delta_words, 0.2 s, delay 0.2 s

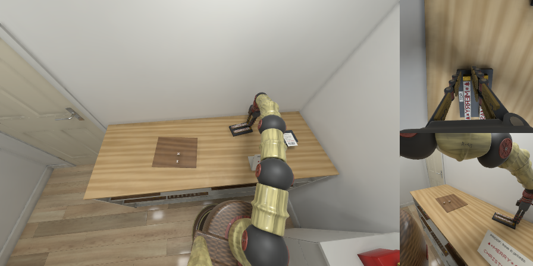R 426 941 719, 0 100 -1, 27 -1 -96, 27. Base. Camera 1833, 0 84 55, 100 0 0

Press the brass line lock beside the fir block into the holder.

R right 0 tipaway 0 close 14 B500500500
